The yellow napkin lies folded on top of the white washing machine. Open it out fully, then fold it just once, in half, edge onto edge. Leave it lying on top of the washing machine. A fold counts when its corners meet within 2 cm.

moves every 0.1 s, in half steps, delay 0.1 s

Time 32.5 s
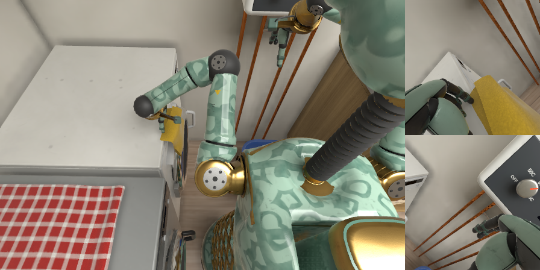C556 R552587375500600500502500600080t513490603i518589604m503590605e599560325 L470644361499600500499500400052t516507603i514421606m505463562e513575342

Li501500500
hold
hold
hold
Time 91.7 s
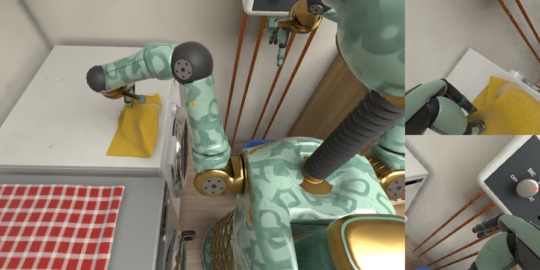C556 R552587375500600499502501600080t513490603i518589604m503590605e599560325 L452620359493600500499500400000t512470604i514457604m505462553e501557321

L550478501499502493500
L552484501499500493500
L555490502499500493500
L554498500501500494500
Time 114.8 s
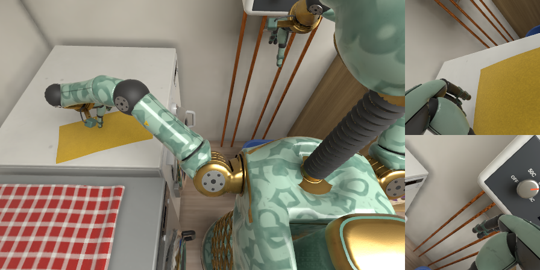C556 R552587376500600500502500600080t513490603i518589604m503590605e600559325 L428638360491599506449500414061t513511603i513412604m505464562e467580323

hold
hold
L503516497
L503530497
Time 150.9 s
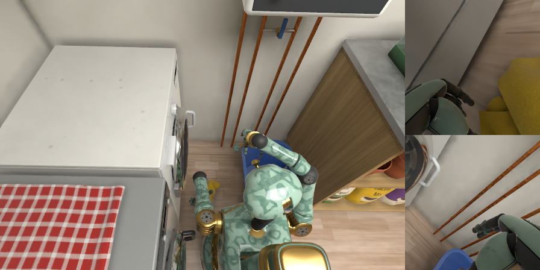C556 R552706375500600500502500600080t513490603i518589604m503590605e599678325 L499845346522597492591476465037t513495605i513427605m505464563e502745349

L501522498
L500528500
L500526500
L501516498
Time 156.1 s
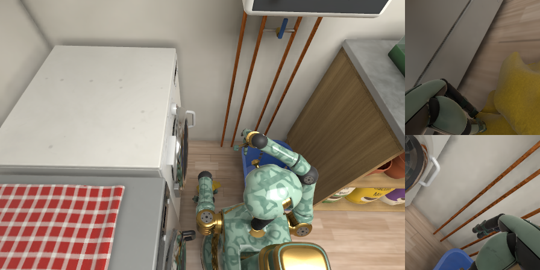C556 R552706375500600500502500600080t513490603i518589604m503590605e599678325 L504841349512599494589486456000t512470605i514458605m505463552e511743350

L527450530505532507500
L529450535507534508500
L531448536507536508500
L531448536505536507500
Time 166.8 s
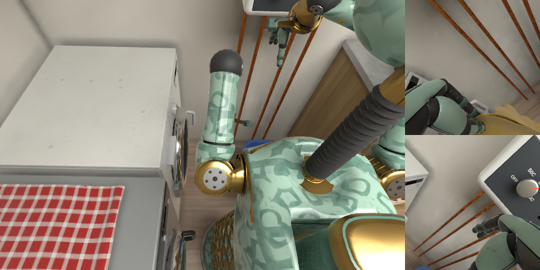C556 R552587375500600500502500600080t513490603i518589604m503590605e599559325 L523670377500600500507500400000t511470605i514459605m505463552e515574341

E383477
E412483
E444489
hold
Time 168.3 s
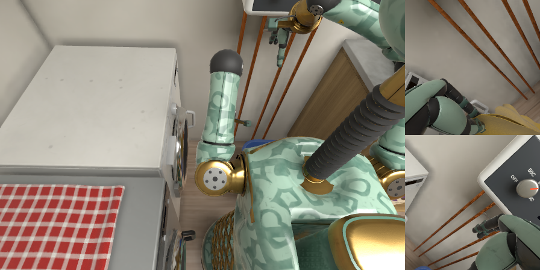C556 R552587375500600500502500600080t513490603i518589604m503590605e599560325 L523670377500600500507500400000t511470605i514459605m505463552e515574341

E638515
E654516
E662517
E661517
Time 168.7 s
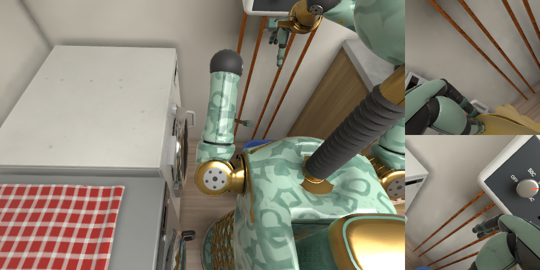C556 R552587375500600500502500600080t513490603i518589604m503590605e599560325 L523670377500600500507500400000t511470605i514459605m505463552e515574341

E652517
E635515
E612512
E582509
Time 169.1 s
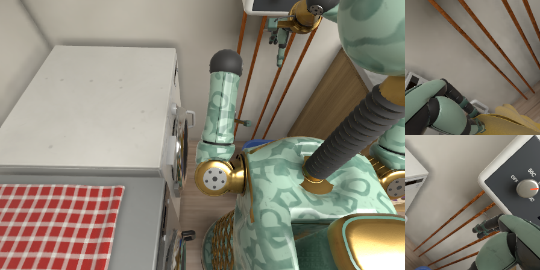C556 R552587375500600500502500600080t513490603i518589604m503590605e599560325 L523670377500600500507500400000t511470605i514459605m505463552e515574341

E549505
hold
hold
hold
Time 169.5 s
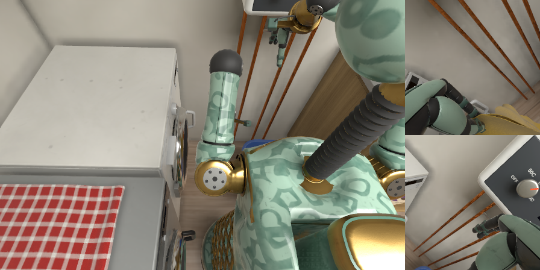C556 R552587375500600500502500600080t513490603i518589604m503590605e599560325 L523670377500600500507500400000t511470605i514459605m505463552e515574341

hold
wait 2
R511520501502498514500
R522540505501496530500
R529548506498494535500
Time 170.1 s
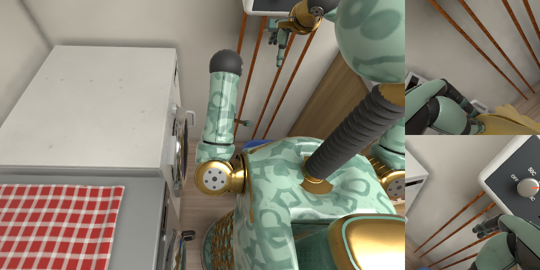C556 R553590376493600500501500600080t513490603i518589604m503590605e607561326 L522670377500600500507500400000t511470605i514459605m505463552e515574341

R527548505498494535500
R523550503500496536500
R521546504500496531500
R512528499499496520500 Le472506506
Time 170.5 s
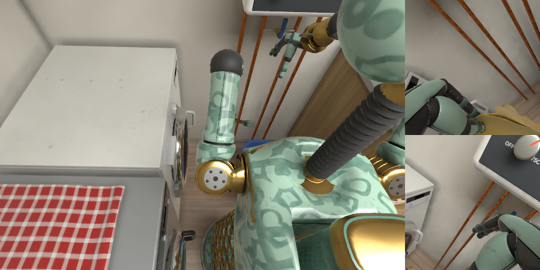C556 R558601378466594499497500600080t513490603i518589604m503590605e624567328 L523670377500600500507500400000t511470605i514459605m505463552e515574341

Le444512512
Le431520512
Le427528510
Le428534508
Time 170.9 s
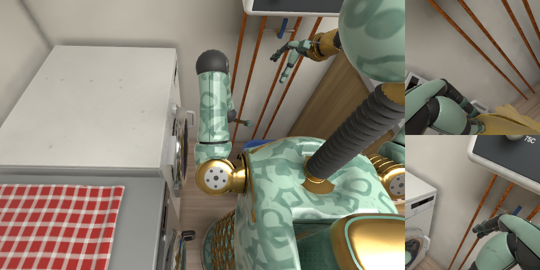C556 R559603378461592498495501600080t513490603i518589604m503590605e626569328 L523670377500600500507500400000t511470605i514459605m505463552e501578343

Le429542507
L501500498e431550503
Le436556499
R501500498 Le437562495
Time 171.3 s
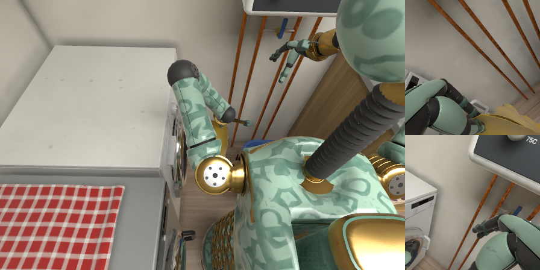C556 R558603378461592498495501600080t513490603i518589604m503590605e626568328 L523670377499600500507500400000t510470605i514459605m505463552e486588344

R501500498 L501498498e445560492
R509518500501500512500 L498476499
R518538505501498525500 L496446498
R523550503499496533500 L498430499
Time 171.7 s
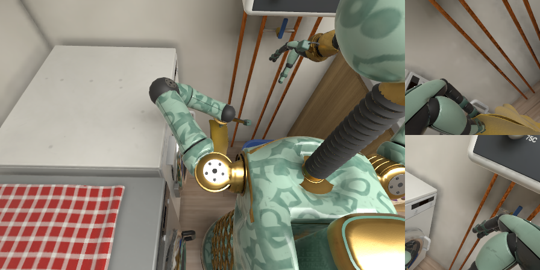C556 R559605378456590498495500600080t513490603i518589604m503590605e631572328 L522667377500600500507500400000t510470605i514459605m505463552e478591341

R521554502498496535500 L497428501
R514558498498496535500 L496428500
R508562497496496534500 L494428499
R505566496496496534500 L493428501e489472472
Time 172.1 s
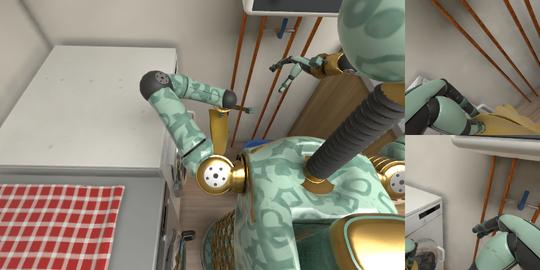C556 R562617379434575495492500600080t513490603i518589604m503590605e641584328 L521651378500600500507500400000t510470605i514459605m505463552e475582334

R503566495496496534500 L493428501
R503566495496498534500 L493428501
R503566495496498534500 L493428501
R504566493496496534500 L494428499
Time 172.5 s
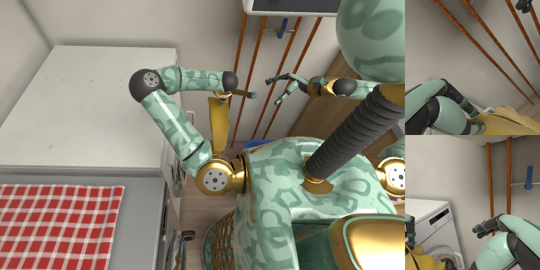C556 R562631378417555491490500599080t513490603i518589604m503590605e647600329 L520635378500600500507500400000t510470605i514459605m505463552e473576327

R503568495496496534500 L496428500
R503568495494498533500 L495428502
R503570495494498533500 L493430501e501492494
R503570495496498534500 L494430499e502494496
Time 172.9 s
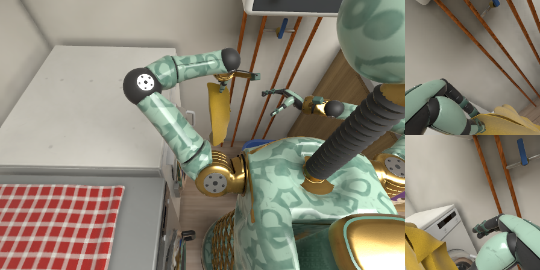C556 R563644378406532487487501599080t513490603i518589604m503590605e647618327 L519619379500600500507500400000t510470605i514459605m505463552e473573323

R501568494496498534500 L493430501
R501568494497498532500 L493428501
R500566496495496531500 L494430499
R500544496495498522500 L496454498
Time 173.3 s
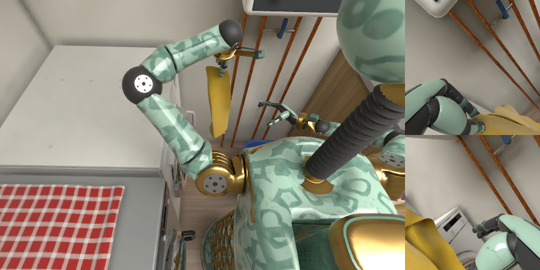C556 R563659377401507485485500599080t513490603i518589604m503590605e641631328 L517603379500600500507500400000t511470605i514459605m505463552e475569321

hold
L499498497
R499498497
hold
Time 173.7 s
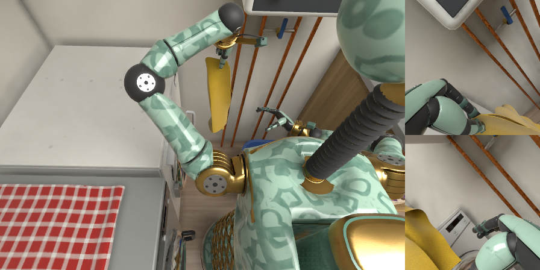C556 R563662377401500484484500599080t513490603i518589604m503590605e640633329 L517599379500600500507500400000t511470605i514459605m505463552e476569321

hold
hold
R500500496 L499502497
hold
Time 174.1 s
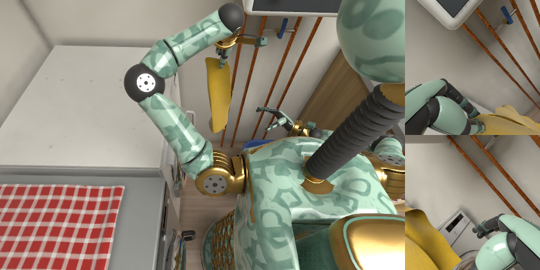C556 R563662377401500484484500599080t513490603i518589604m503590605e640633328 L517599379500600500507500400000t511470605i514459605m505463552e475569321

hold
hold
hold
hold
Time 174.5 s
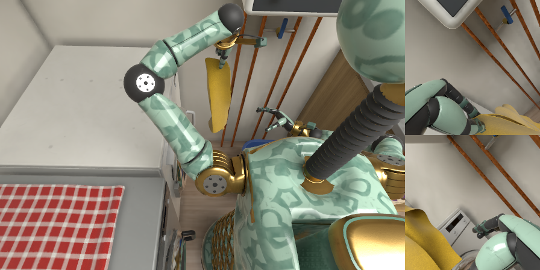C556 R563662376401500484484500599080t513490603i518589604m503590605e640633328 L517599379500600500507500400000t511470605i514459605m505463552e475569321

hold
R499498497
Ri499500500m500493500
Ri497500500m500474495
Ri496500500m501456478
Ri496500500m502458461
Rm500476465
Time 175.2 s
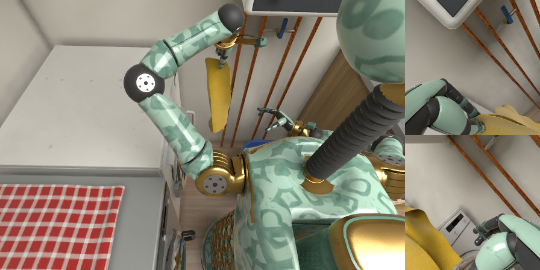C556 R563662376401500484484500599068t513490603i515589604m505552591e640633328 L517599379500600500507500400000t510470605i514459605m505463552e475569321

Rm501492481
hold
Rm500499497
R496500498502496501500t500504501i500491501m500500498 L500498496500504500500
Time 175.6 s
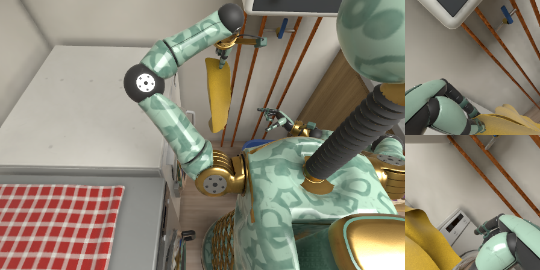C556 R563662376401500484484500599060t513490603i513589604m505537564e640633328 L517599379500600500507500400000t511470605i514459605m505463552e475569321

R485504499500488500500t500511501i500485501 L503494490500516500500
R473508500500478500500t500513501i500491501 L503492486500526500500
R469508500501474498500t500511500i500494500 L502490483500532500500
R469508500501474498500t500505501i500492501m500500499 L502490483501534498500
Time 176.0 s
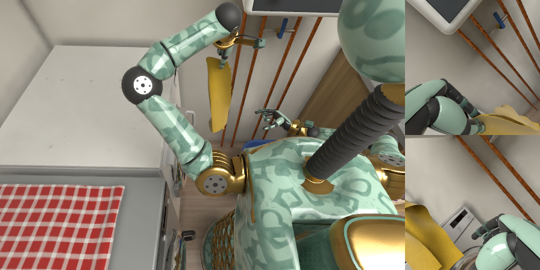C556 R559663376404500473473500596043t513501605i513576605m505537563e634632334 L517598377499600500494500400000t510470605i514459605m505463552e473570320

R469508500500474500500t500517500i501479499m500500497 L504488484501532498500
R471506499500478500500t500507500i500495500m500500499 L505488482500532500500
R483504498500488500500t501515498i501490498m500500498 L505490482499534502500
R495500497500496500500t500492499i500512500m500500502 L505490482500534500500
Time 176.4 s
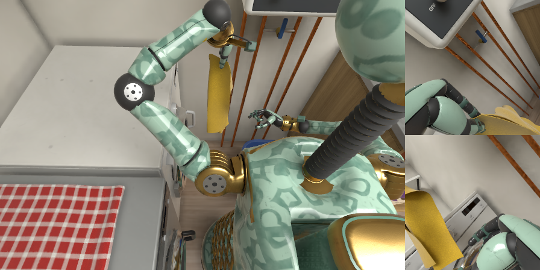C556 R553665376410500457457500590024t513513605i513563605m505537561e625633340 L518596374500600501469501405000t510470605i514459605m505463552e470573319

L506488483500532500500
L506488483500532500500
L505490482500532500500
L504492484500530500500
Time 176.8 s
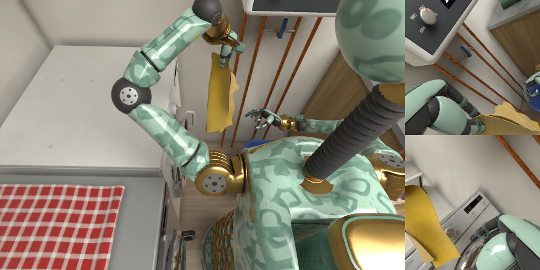C556 R553665376410500456456500590036t513506604i513573605m505537562e625633340 L519593371500600501446501416000t510470605i514459605m505463552e468575319

L503494490500518500500
hold
hold
hold
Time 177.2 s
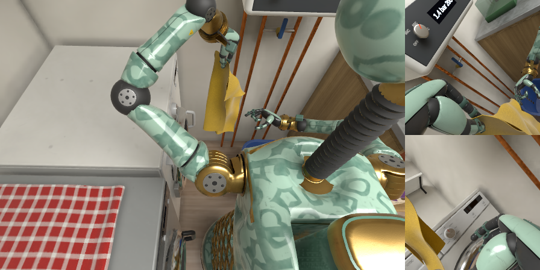C556 R553665376410500456456500590037t513505604i513574605m505537562e625633340 L519592370500600501437501422000t510470605i514459605m505463552e468575320

hold
Lt505477491
R504500497 L504500497
hold
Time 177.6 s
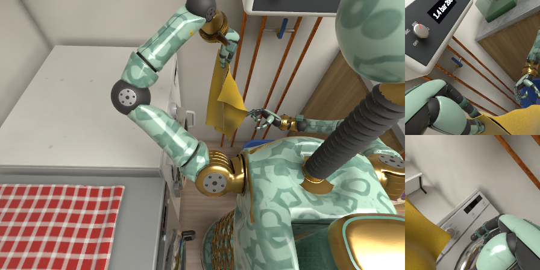C556 R553665376410500456456500590037t513505604i513574605m505537562e625633340 L519592370500600501437501422000t510470605i514459605m505463552e468575320

hold
L502500496
hold
hold
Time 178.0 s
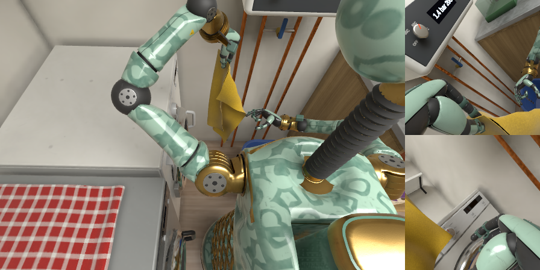C556 R553665376410500456456500590037t513505604i513574605m505537562e625633340 L519592370500600501437501422000t510470605i514459605m505463552e468575320

hold
hold
hold
hold
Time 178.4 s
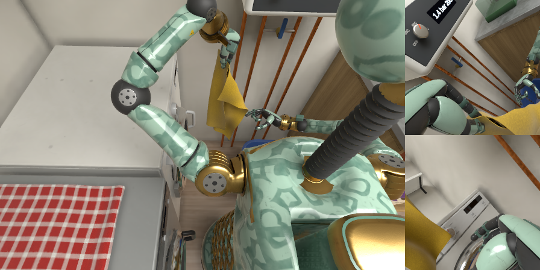C556 R553665376410500456456500590037t513505604i513574605m505537562e625633340 L519592370500600501437501422000t510470605i514459605m505463552e468575320

hold
hold
hold
hold
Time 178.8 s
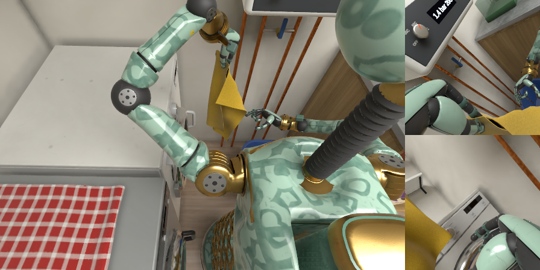C556 R553665376410500456456500590037t513505604i513574605m505537562e625633340 L519592370500600501437501422000t509470605i514459605m505463552e468575320

hold
hold
hold
hold
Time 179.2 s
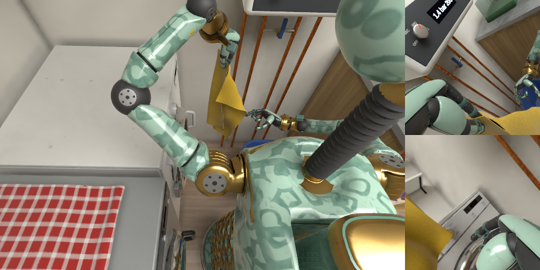C556 R553665376410500456456500590037t513505604i513574605m505537562e625633340 L519592370500600501437501422000t509470605i514459605m505463552e468575320

hold
hold
hold
hold
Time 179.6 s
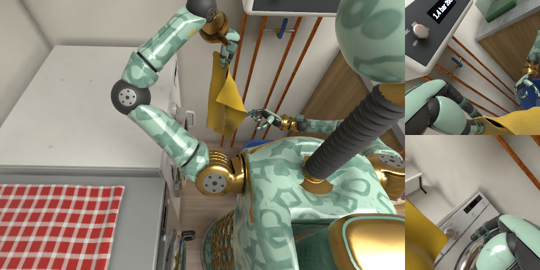C556 R553665376410500456456500590037t513505604i513574605m505537562e625633340 L519592370500600501437501422000t509470605i514459605m505463552e468575320

hold
hold
hold
hold
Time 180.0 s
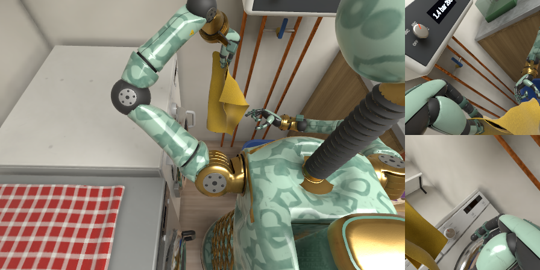C556 R553665376410500456456500590037t513505604i513574605m505537562e625633340 L519592370500600501437501422000t508470605i514460605m505463552e468575320

hold
Lt507477491
hold
hold
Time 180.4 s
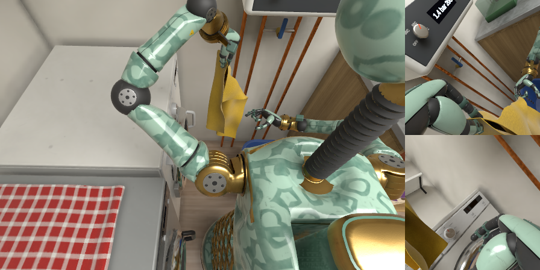C556 R553665376410500456456500590037t513505604i513574605m505537562e625633340 L519592370500600501437501422000t507469605i515460605m505463552e468575320

hold
hold
hold
hold
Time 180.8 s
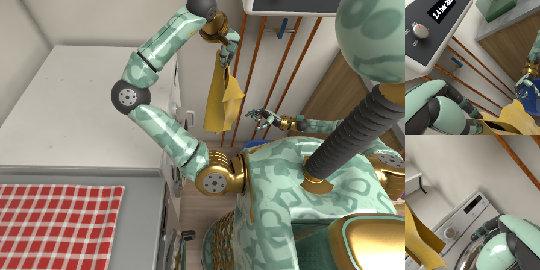C556 R553665376410500456456500590037t513505604i513574605m505537562e625633340 L519592370500600501437501422000t507469605i515460605m505463552e468575320

hold
hold
hold
hold
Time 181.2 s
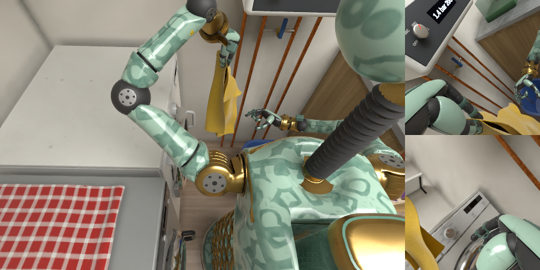C556 R553665376410500456456500590037t513505604i513574605m505537562e625633340 L519592370500600501437501422000t507469605i515460605m505463552e468575320

hold
hold
hold
hold
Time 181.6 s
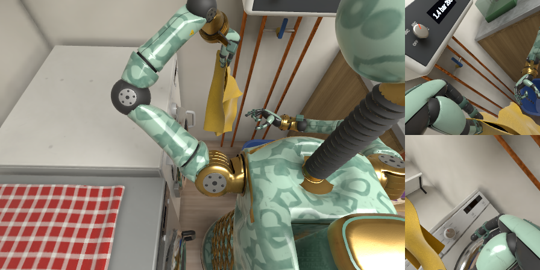C556 R553665376410500456456500590037t513505604i513574605m505537562e625633340 L519592370500600501437501422000t506469604i515460604m505463552e468575320

hold
hold
hold
hold
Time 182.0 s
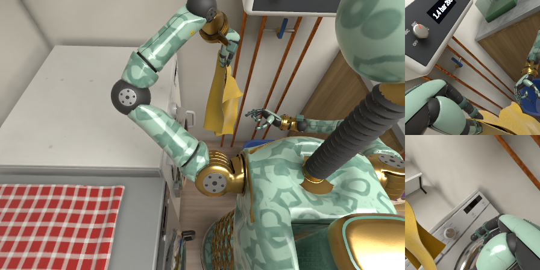C556 R553665376410500456456500590037t513505604i513574605m505537562e625633340 L519592370500600501437501422000t506469604i515460604m505463552e468575320

hold
hold
hold
hold
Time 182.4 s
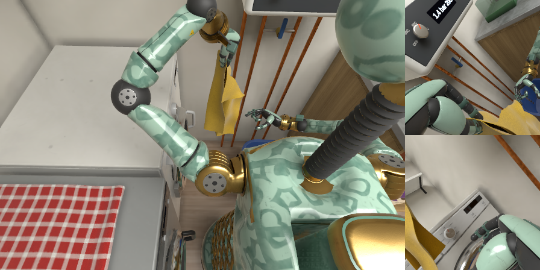C556 R553665376410500456456500590037t513505604i513574605m505537562e625633340 L519592370500600501437501422000t506469604i515460604m505463552e468575320

hold
hold
hold
hold
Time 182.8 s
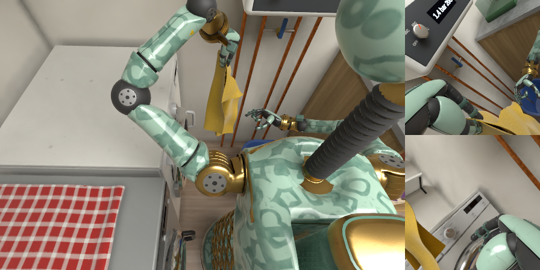C556 R553665376410500456456500590037t513505604i513574605m505537562e625633340 L519592370500600501437501422000t506469604i515460604m505463552e468575320

hold
hold
hold
hold
R487498486489508499500t500507500i500495500
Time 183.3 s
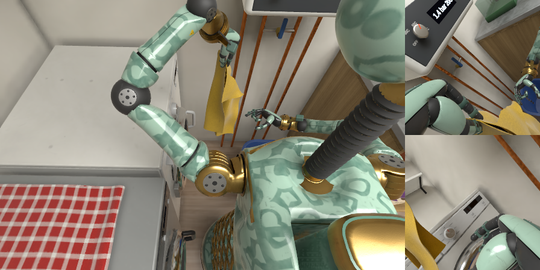C556 R553665376410500456456500590037t513505604i513574605m505537562e625633340 L519592370500600501437501422000t506469604i515460604m505463552e468575320

R471498474479516496500
R467498468475520496500i500495500
R469498468473520495500t500504500i500495500
R467498472473520495500
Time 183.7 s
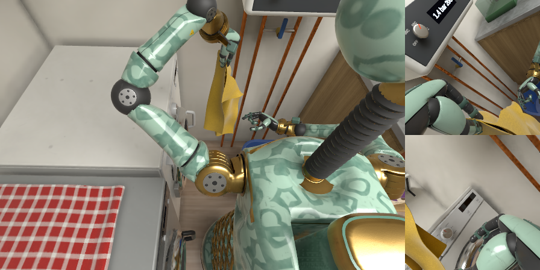C556 R547665372406496467467515593028t513511604i513568605m505537562e631634335 L519592369500600501437501422000t506469604i515460604m505463552e468575320

R466498474475518496500t501515498i501484498m500500498
R467498476483512498500t500504500i500495500m500500499
R467498481492504498500t499498500i499503500m500500501
R467498485t499494501m500500501
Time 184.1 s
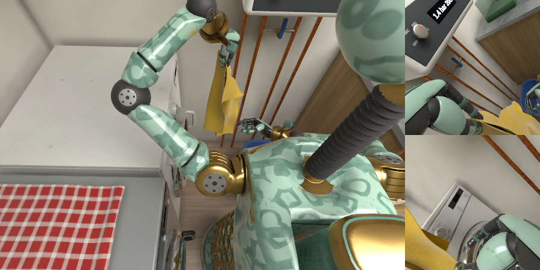C556 R540664367402494479478530593015t513519604i514559605m505537561e630642330 L519592369500600501437501422000t506469604i515460604m505463552e468575320

R466498487
R465496489i500501500
R469496491500502500500t500499500
R481498493
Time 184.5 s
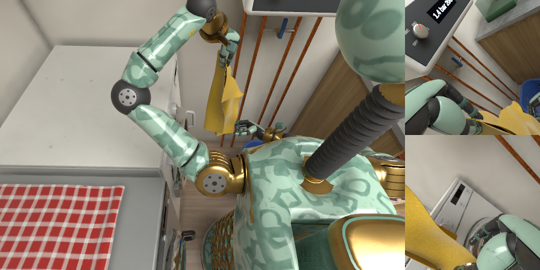C556 R532664365402495478478531593023t512514604i513565605m505537562e625648327 L519592370500600501437501422000t506469604i515460604m505463552e468575320

hold
hold
hold
Rt500505500i500495500
hold
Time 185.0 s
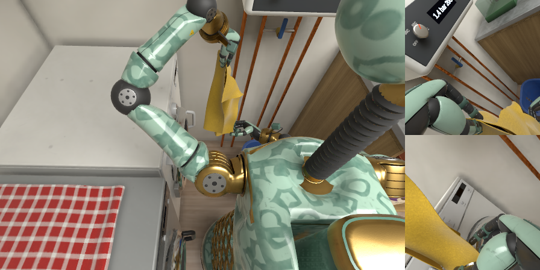C556 R530664365402495479479531593023t512514604i513564605m505537562e624649326 L519592370500600501437501422000t506469604i515460604m505463552e468575320

Rt500505500i500495500
Rt500504500i500495500
Rt500504500i500495500
Rt500504500i500495500
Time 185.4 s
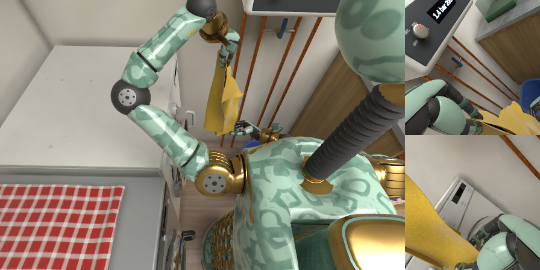C556 R530664365402495479479531593014t513520604i513558605m505537562e624649326 L519592370500600501437501422000t506469604i515460604m505463552e468575320

Rt500504500i500495500
Rt500504500i500495500
Rt500504500i500495500
Rt500505500i500495500
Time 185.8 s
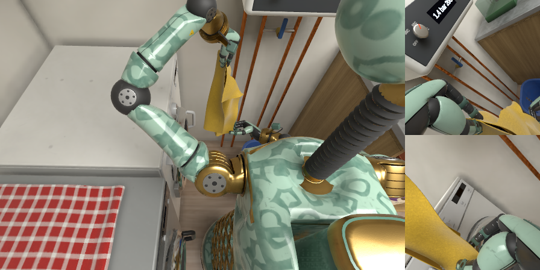C556 R530664365402495479479531593007t513525605i513552605m505537562e624649326 L519592370500600501437501422000t506469604i515460604m505463552e468575320

Rt500505500i501495500
Rt500505500i501495500
Rt500505500i501494500
Rt500505500i501495499
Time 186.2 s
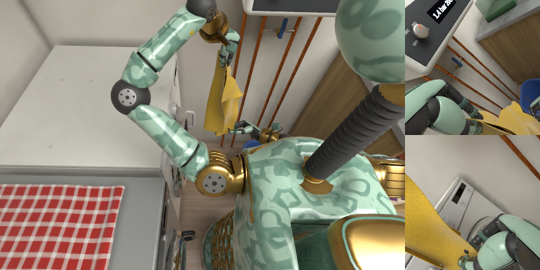C556 R530664365402495479479531593000t513530605i514546606m505537562e624649326 L519592370500600501437501422000t506469604i515460604m505463552e468575320

Rt500505500i501495499
Rt500506500i501494499
Rt500507499i500494498
Ri500496499
